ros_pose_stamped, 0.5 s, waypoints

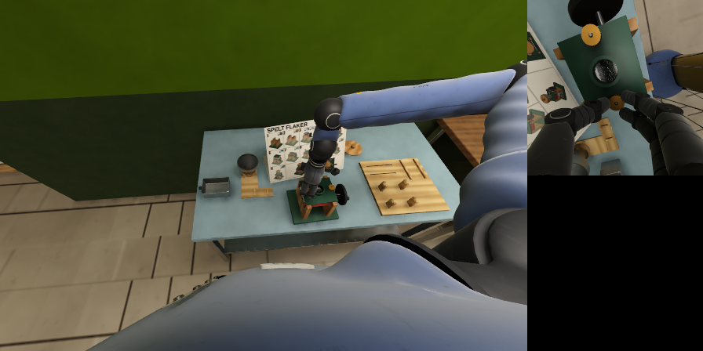R 480 -279 177, 0 0 -100, -89 46 0, 15, tips 0 -20 177, 15 18 179, -15 18 178. Base. Camera 125 -22 891, 53 -11 -84, -20 -98 0
pose: {position: {x: 0.4795, y: -0.2789, z: 0.1772}, orientation: {x: -0.521, y: 0.853, z: 0.003, w: 0.000}}
gripper: {position: 0.0153}
thumb: {thumb_x: 0.0000, thumb_y: -0.0196, thumb_z: 0.1769}
index: {index_x: 0.0152, index_y: 0.0185, index_z: 0.1787}
middle: {middle_x: -0.0152, middle_y: 0.0180, middle_z: 0.1779}
base: {forward: 0.0000, left: 0.0000, turn_left: 0.000}

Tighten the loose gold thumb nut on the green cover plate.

pose: {position: {x: 0.4784, y: -0.2805, z: 0.1747}, orientation: {x: -0.218, y: 0.976, z: 0.001, w: -0.003}}
gripper: {position: 0.0003}
thumb: {thumb_x: 0.0000, thumb_y: -0.0168, thumb_z: 0.1763}
index: {index_x: 0.0152, index_y: 0.0165, index_z: 0.1774}
middle: {middle_x: -0.0152, middle_y: 0.0160, middle_z: 0.1779}
base: {forward: 0.0001, left: 0.0000, turn_left: 0.000}
